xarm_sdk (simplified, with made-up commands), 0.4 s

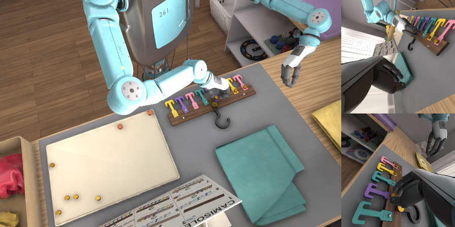R 417 -56 41, 0 0 -100, 74 67 0, 16, tips 15 31 125, 23 62 126, 6 62 126. L 634 97 147, 44 -25 -86, 34 94 -10, 10, tips 15 -34 124, 21 -59 125, 4 -59 125. Base. Camera 651 -587 880, -34 35 -87, 77 63 -5
right.set_servo_cartesian([417.1, -56.4, 40.9, -180.0, 0.2, 132.0])
right.set_gripper_position(141)
right.move_thumb(15.0, 31.0, 124.8)
right.move_index(23.3, 62.0, 125.9)
right.move_middle(6.0, 61.9, 125.6)
left.set_servo_cartesian([634.3, 96.7, 146.7, -173.1, 29.6, 163.5])
left.set_gripper_position(88)
left.move_thumb(14.9, -34.2, 124.5)
left.move_index(21.1, -59.1, 125.1)
left.move_middle(4.0, -59.3, 125.3)
base.move(0.0, 0.0, 0.0)

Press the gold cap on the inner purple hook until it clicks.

right.set_servo_cartesian([417.1, -56.4, 43.9, -180.1, 0.2, 132.1])
right.set_gripper_position(116)
right.move_thumb(14.9, 34.6, 124.8)
right.move_index(23.8, 58.5, 125.9)
right.move_middle(6.0, 58.9, 125.6)
left.set_servo_cartesian([634.4, 96.7, 146.6, -173.1, 29.6, 163.5])
left.set_gripper_position(93)
left.move_thumb(14.7, -34.1, 124.2)
left.move_index(21.2, -59.3, 125.2)
left.move_middle(4.0, -59.1, 125.0)
